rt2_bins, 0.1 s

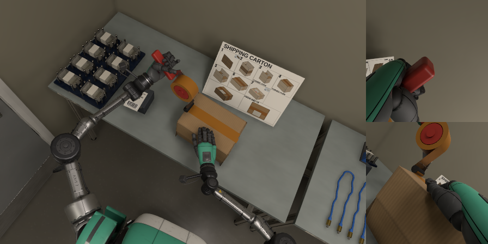R 550 57 977, 57 28 -77, 67 38 64, 2, tips 46 97 88, 18 112 121, 0 115 124, -17 111 121, -33 104 102. L 724 281 1257, 38 -68 63, -92 -20 35, 46, tips -14 22 112, 21 -40 65, 4 -37 65, -8 -32 61, -24 -82 96. Base. Camera 96 20 2122, 41 12 -91, 44 -90 8

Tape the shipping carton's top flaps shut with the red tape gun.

0 128 128 128 128 128 128 254 128 128 128 130 130 127 130 128 128 129 128 128 128 128 128 129 132 126 123 129 128 130 128 128 128 128 128 128 128 128 128 128 128 128 128 128 128 128 128 128
